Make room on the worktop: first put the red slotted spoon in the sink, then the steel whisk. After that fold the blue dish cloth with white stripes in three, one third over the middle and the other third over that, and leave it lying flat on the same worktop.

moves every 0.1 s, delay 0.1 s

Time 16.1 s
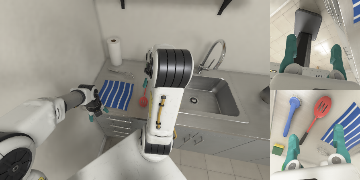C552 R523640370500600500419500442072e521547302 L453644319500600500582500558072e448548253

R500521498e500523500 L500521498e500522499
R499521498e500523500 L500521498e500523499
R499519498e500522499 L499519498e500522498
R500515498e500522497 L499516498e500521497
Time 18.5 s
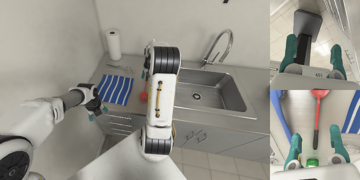C552 R522646393501600501401501486059e521557322 L452642320500600500582500557072e446547254

hold
hold
hold
R499499498
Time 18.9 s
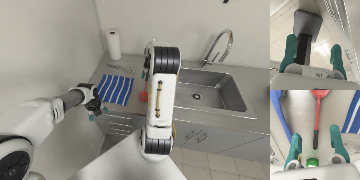C552 R518646389501600501401501485059e518557319 L449642316500600500582500558072e444548250

hold
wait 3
R500498498
R500498497
hold
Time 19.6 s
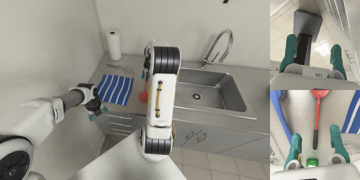C552 R518646389501600501401501485059e518557319 L449642316500600500582500558072e444548250

hold
hold
R500501502501503500500
R500503506503506500500
R500507511505509500500
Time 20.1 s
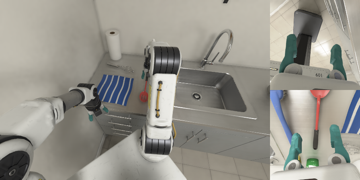C552 R518646389501600501401501487059e518557319 L449642316500600500582500558072e444548250

R501511515506511500492
R501515518506513500500
R501518520505514500500
R501520520504513500500
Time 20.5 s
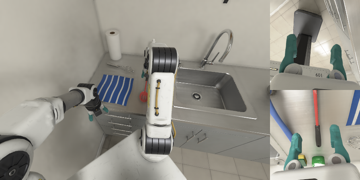C552 R518651395501600508400501501059e517560322 L449642316500600500582500558072e444548250

R501521519504510500494
R501523516502506500500
R501524513
R500524510498501500500
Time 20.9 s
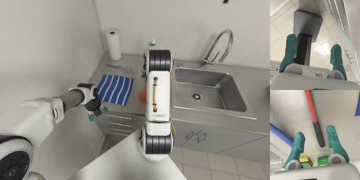C552 R523660407503599511401501516045e519567333 L452642321500600500582500557072e446547254

R500522509497500500500
R500518506496500501500
R500513502497500501500
R500506500
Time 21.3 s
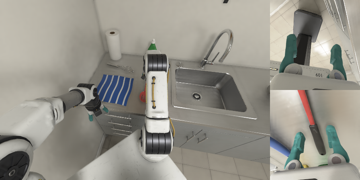C552 R523669411502600507401501517045e520576340 L452642321500600500582500557072e446547254

hold
hold
hold
hold
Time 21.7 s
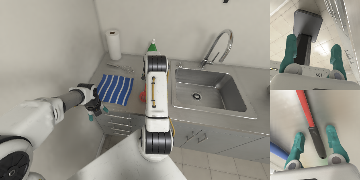C552 R523671411502600505401501517045e520577341 L452642320500600500582500557072e446547254

R499501499500500500487
R499503499500500500473
hold
hold
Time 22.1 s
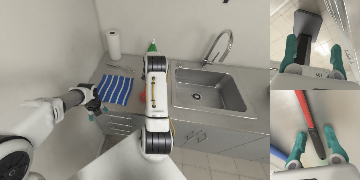C552 R523672411502600505401501517026e520578341 L452642321500600500582500557072e446547254

hold
R500499498500500500490
R500499498500500500490
R500499499500500500491
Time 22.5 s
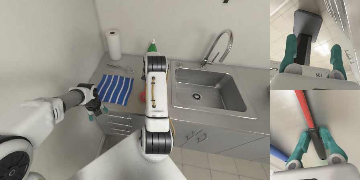C552 R523672411502600505401501517019e520578341 L452642321500600500582500557072e446547254

hold
hold
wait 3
R499492494501500500500
R499485490502499500500
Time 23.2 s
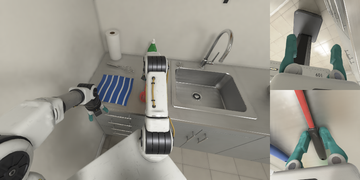C552 R523672411502600505401501517018e520578341 L452642321500600500582500557072e446547254

R498475484502499499500
R498468480502499499500
R498463475502498499500
R501461470502496500500
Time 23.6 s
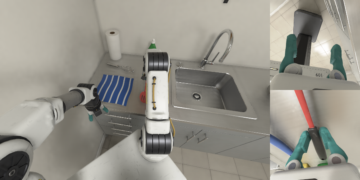C552 R522664406502600509401501516018e519569335 L452642320500600500582500557072e446547254

R511465468500492499500
R523471468498488499500
R533478471497485498500
R539482475498483497500
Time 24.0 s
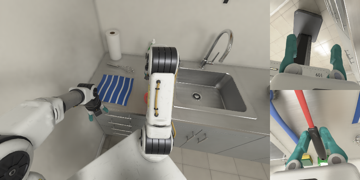C552 R522651391502599510400502505018e518557319 L449642316500600500582500558072e444548250

R541487479498482497500
R541492482498482497500
R541497486499482496500
R540499490500482496500
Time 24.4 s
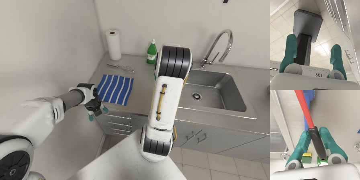C552 R538646383503600509402505481018e523553312 L449642316500600500582500558072e444548250

R539500491500482496500
R538500492501482496500
R538501492502482496500
R537502492502483495500
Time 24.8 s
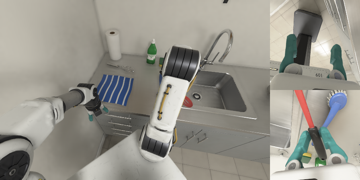C552 R554646380506599510410510457018e528553311 L449642316500600500582500558072e444548250

R536502491502483495500
R536502492503483496500
R536503492503482496500
R535503493502482496500
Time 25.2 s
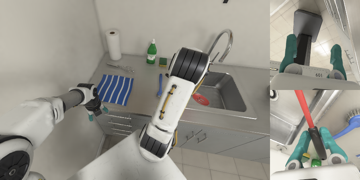C552 R568648378508598515424516437018e534554310 L449642316500600500582500558072e444548250

R535504492502482496500
R535504492502482497500
R537505491502482497500
R538506492501482498500
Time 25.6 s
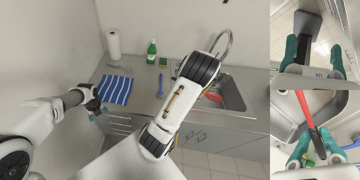C552 R582650375508598520443521420018e541557309 L449642316500600500582500558072e443548250

R537507493501482498500
R536509494500482498500
R534511495500482499500
R533515497499482499500
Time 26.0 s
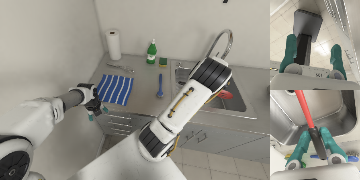C552 R597653373505597523466523409018e551562309 L449642316500600500582500558072e443548250

R533520499499483499500
R534525500499483499500
R531532501500487499500
R527538500500492499500
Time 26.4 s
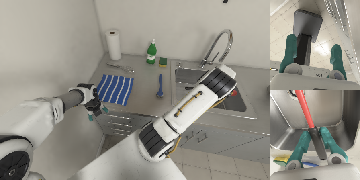C552 R611661373499598522489521403018e562575310 L449642316500600500582500558072e443548250

R518542501499497499500
R512544500
R506546501
R502546500
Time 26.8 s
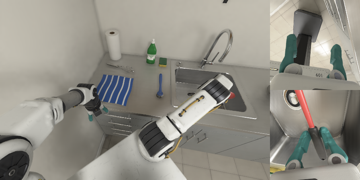C552 R619677373498598520496520402018e569591314 L448642316500600500582500558072e443548250

R500544500
R499540500
R498532500
R498523500500500499500
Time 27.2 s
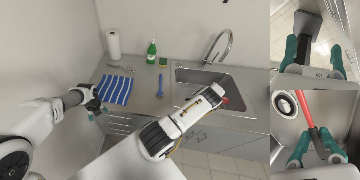C552 R620695373498598520496520402018e571605316 L448642316500600500582500558072e443548250

R498512500
hold
hold
hold
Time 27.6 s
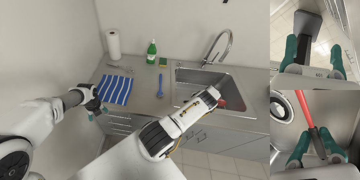C552 R624702376499598520496520402018e574610320 L452642321500600500582500557072e446547254

hold
hold
R499498500
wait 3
R498500498499499500500
R498501497
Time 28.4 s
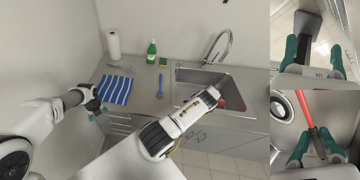C552 R620702374499598520496520402018e571610317 L448642316500600500582500558072e443548250

R497503495498497500500
R497505494498496500500
R496507493498496500500
R496508493498496500500
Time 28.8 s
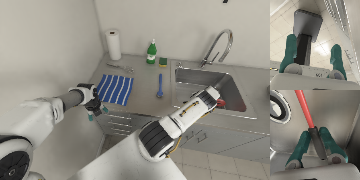C552 R619703373498598518500518402018e571611317 L448642316500600500582500558072e443548250

R497510493498495500500
R497512494498496500500
R498512495499497500500
R499510497500498500500
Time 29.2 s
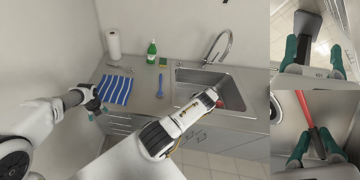C552 R618708370496599515506515401018e571614317 L448642316500600500582500558072e443548250

R499508497500498500500
R499505498
R499502499
hold
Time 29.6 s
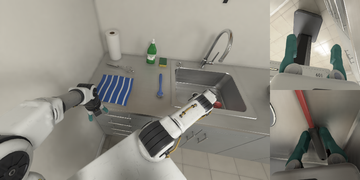C552 R618712369495599514508514401018e570618317 L448642316500600500582500558072e443548250

R499499499
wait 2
R499498499500500500515
R499498499500500500510
hold
